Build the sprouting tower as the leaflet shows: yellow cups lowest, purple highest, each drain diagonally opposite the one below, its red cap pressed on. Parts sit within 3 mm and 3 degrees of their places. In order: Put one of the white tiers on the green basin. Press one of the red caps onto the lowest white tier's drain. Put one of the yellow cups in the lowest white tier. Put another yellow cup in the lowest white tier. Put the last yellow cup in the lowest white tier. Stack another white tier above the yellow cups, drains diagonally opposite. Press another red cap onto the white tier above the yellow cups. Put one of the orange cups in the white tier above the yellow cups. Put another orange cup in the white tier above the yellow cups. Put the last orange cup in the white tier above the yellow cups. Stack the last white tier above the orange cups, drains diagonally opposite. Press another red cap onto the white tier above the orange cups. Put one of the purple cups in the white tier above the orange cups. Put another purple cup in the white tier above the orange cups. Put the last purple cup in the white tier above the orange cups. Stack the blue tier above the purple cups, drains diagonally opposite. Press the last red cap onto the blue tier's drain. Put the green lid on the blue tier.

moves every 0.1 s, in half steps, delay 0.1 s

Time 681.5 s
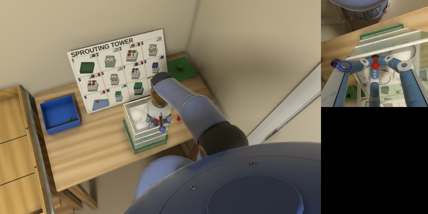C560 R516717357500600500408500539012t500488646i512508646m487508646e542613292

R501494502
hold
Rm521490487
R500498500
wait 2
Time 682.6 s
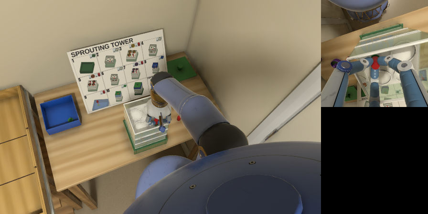C560 R516717357500600500408500539012t500488646i512508646m487508646e542613292

hold
Rt500510495i484494491m516493490
Rt500503498i494498497m506497497
Rt500499500i501500500m499500500
R500500500t500499500i501500500m499500500
Rt500498500i501501500m499501500
Ri501501500m499501500
hold
R500488500
R502474499t500499500
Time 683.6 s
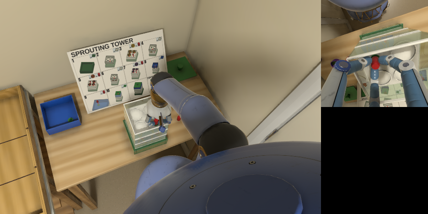C560 R516717357500600500408500539018t500485646i515509646m484509646e542613292

R504454502t500498500i499500500m501500500
R510442507500502500500t500498500i500499500
R530452525500506500500t500498500m500499500
R550472543500508500500i501500500
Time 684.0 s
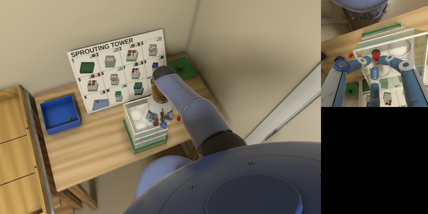C560 R517708358500600501408500539018t500484646i515509646m485509646e542614287

R568504557498512501500m499500500
R578530565499514498500
R579558566500514497500
R577578563502514499500
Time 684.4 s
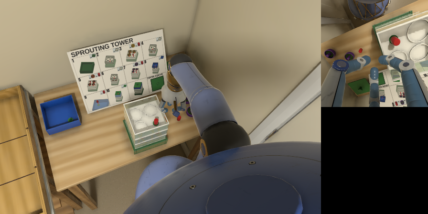C560 R532709371500600500412500547020t500482646i516509646m484509646e545613300

R576590561502514499500
R576592559502512499500
R575594560502512499500e544530599
R571590558502512499500
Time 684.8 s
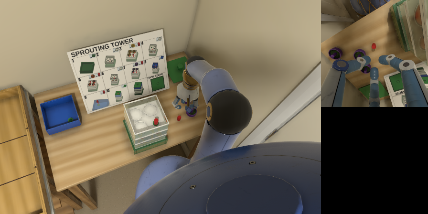C560 R547725382500600499416500555020t500482646i516509646m484509646e550616316

R558578547503510500500
R540562533503508498500
R523542518503504498500
R511526509
